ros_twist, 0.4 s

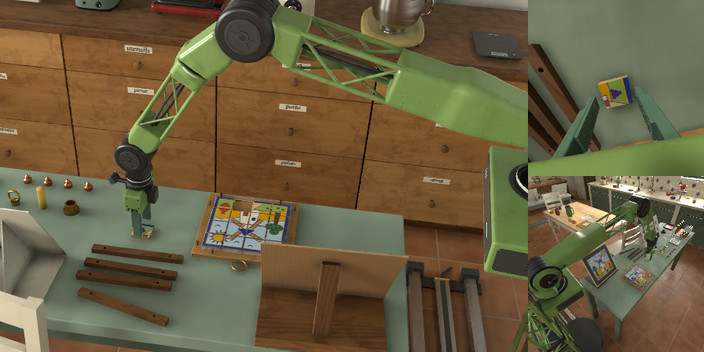R 1006 -9 27, 0 -1 -100, 5 -100 1, 59. Base. Camera 410 1330 1262, 16 -79 -59, -97 -24 5

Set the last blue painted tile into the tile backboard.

twist: {linear: {x: 0.001, y: 0.000, z: -0.038}, angular: {x: 0.00, y: 0.00, z: 0.00}}
gripper: {position: 0.059}
cmd_vel: {linear: {x: 0.000, y: 0.000}, angular: {z: 0.000}}
